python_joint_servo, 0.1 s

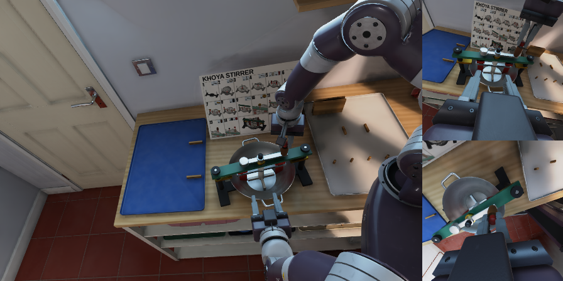R joints 28 13 39 105 0 23 58, 344 -341 233, 0 0 -100, -100 -7 0, 17. L joints -26 12 83 71 -50 -58 11, 381 -131 228, 29 -87 -40, -95 -32 0, 51. Torso joints 906. Base. Camera 339 147 937, 29 -52 -80, -95 -26 -18
right.servo_j([0.490, 0.231, 0.680, 1.832, -0.002, 0.397, 1.010])
right.gripper.move(0.017)
left.servo_j([-0.456, 0.214, 1.457, 1.240, -0.881, -1.006, 0.192])
left.gripper.move(0.051)
torso.move(0.906)
base.move(0.000, 0.000, 0.000)

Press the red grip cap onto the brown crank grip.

right.servo_j([0.491, 0.231, 0.682, 1.834, -0.001, 0.393, 1.010])
right.gripper.move(0.000)
left.servo_j([-0.456, 0.214, 1.458, 1.241, -0.880, -1.007, 0.191])
